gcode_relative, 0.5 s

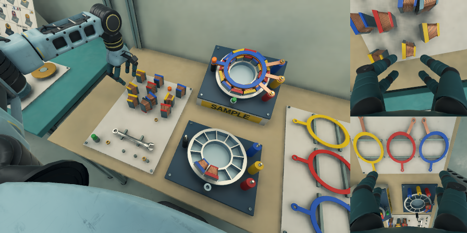R 413 -340 1131, 0 0 -100, -100 0 0, 112, tips 19 -66 131, 19 66 131, -19 66 131, -19 -66 131. L 509 403 980, 0 0 -100, -98 21 0, 42, tips 19 29 131, 19 -29 131, -19 -29 131, -19 29 131. Base. Camera 119 27 1441, 51 21 -83, 38 -93 0

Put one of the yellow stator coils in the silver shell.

T2 G91 G1 X-0.5 Y0.4 Z-19.5 A0.0 B0.0 C0.0 S42.5
